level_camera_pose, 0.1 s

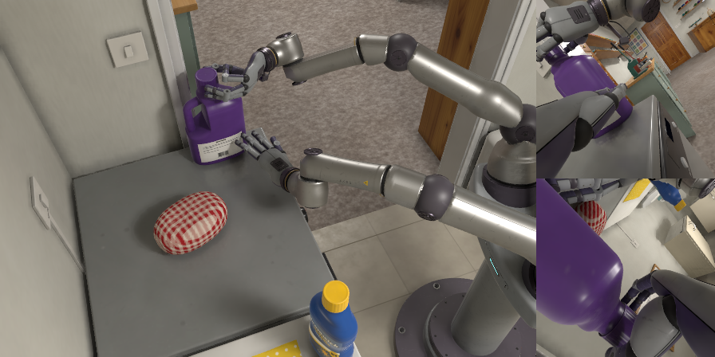R -193 893 1047, -98 -17 -13, 13 0 -99, 67, tips 17 10 137, 26 93 138, 6 93 138, -11 30 88. L -58 1156 961, -30 87 39, 53 49 -70, 34, tips 61 -114 82, 33 -159 105, 6 -170 111, -22 -160 106. Camera 2013, -4 78 63, 100 5 0
R452723512402483487513500401067t500500500i500500500m500500500r500500500 L485789490470587539553549430034t500500500i500500500m500500500r500500500

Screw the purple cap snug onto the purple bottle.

R452724511402482488513499401040t500509500i499489500m500488499 Lm500499500
